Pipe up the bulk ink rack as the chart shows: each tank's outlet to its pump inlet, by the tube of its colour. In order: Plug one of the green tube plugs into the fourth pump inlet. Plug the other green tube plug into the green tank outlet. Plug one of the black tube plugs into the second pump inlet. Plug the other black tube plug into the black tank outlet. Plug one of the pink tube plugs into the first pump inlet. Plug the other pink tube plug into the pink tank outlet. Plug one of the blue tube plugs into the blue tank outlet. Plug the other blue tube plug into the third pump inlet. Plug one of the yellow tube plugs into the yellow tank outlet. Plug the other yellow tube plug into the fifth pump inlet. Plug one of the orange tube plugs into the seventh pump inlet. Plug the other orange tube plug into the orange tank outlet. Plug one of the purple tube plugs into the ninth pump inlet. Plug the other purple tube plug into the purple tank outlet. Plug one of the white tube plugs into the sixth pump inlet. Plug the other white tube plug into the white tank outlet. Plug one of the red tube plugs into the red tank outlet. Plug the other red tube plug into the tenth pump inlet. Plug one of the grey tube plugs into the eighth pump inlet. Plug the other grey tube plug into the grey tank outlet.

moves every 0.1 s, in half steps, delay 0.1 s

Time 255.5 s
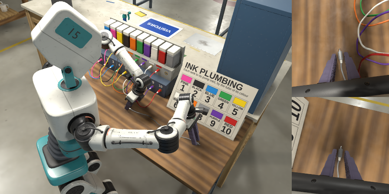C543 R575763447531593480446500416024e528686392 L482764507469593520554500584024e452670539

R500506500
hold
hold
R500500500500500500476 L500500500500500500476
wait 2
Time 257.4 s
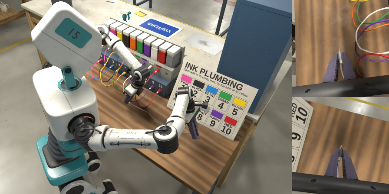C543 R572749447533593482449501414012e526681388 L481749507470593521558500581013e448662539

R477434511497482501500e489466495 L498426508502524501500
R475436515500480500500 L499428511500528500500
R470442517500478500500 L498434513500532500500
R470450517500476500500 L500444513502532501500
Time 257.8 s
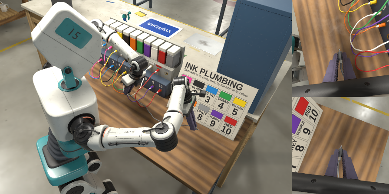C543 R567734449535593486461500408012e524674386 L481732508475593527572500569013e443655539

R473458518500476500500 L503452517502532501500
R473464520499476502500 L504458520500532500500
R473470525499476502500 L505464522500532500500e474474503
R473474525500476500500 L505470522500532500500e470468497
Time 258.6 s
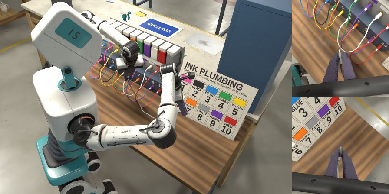C543 R555719459538593499498500400012e521668385 L483715517491593536597500525013e433647542

R475486526500474500500 L509488528500532500500
R475486530500474500500 L510492531500532500500
R475490530500474500500 L509494533500532500500e476504526
R474494527500474500500 L509498533500532500500
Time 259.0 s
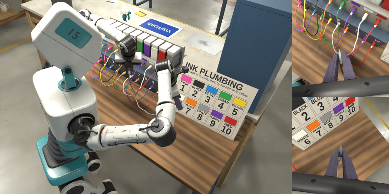C543 R549716465538592507518500402012e521667386 L484712523500593537600500500013e429648548

R475494530502474501500 L510502534500532500500
R474494532501472503500 L512506535500532500500
R474498532499472502500e499494511 L515512538500532500500
R473502534500472500500 L518520542500532500500
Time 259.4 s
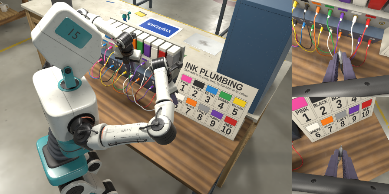C543 R543714471535593515538500408012e521667388 L487712531509593536597500475013e423650555

R474502536500472500500 L519532544501530498500
R474504536500472500500 L521544543501530498500
R477506534500476500500 L521556539500526500500
R482508529502480501500 L520564536500520500500
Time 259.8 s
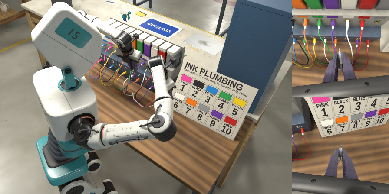C543 R537715479531593521557500418012e522667391 L491719540518593533588500453013e419657563

R485506522502484501500 L521566530500514500500
R489506515500488500500 L519566525500510500500
R492504512500492500500 L518566518501508498500
R493502510500494500500 L516566512
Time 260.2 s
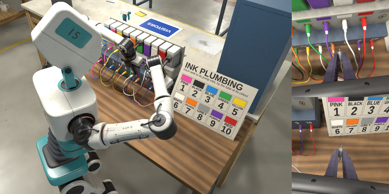C543 R534716484528593525567500426012e523668394 L496734547521593530582500443013e419666568

R497500505 L514560507500502500500
R498500504 L515552501
L514544498
L515536496
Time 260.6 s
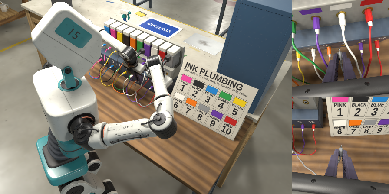C543 R533717486527593526569500428012e523668395 L499748549522593530580500441013e422673570

R500500500 L514526493
L513516495
L511508496
R500500500500498500500 L507504495
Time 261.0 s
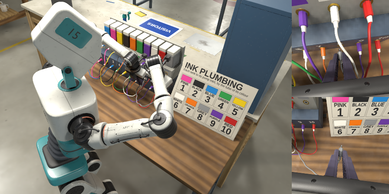C543 R533717486527593526569500428012e523668395 L502754548522593530580500441013e426676569

L504502497
R500500500500500500500
L500500500500502500500
hold
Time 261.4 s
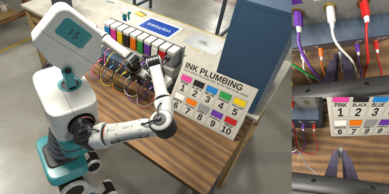C543 R533717486527593526570500428012e523668395 L503754547522593530580500441013e427676568

hold
hold
L502498505
L503498508
L505498509
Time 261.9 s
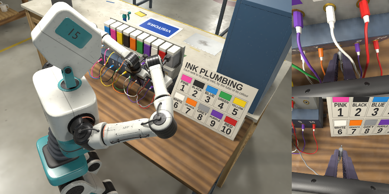C543 R533717486527593526570500428012e523668395 L504754548523593530580500440013e427676568

L505500507
L505500507
L505500507
L507498508
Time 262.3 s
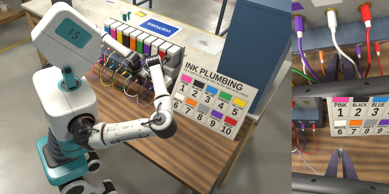C543 R533717486527593526570500428012e523668395 L505754549522593529580500440013e427676568

L506498510
L507498512
L509498513
L512498517
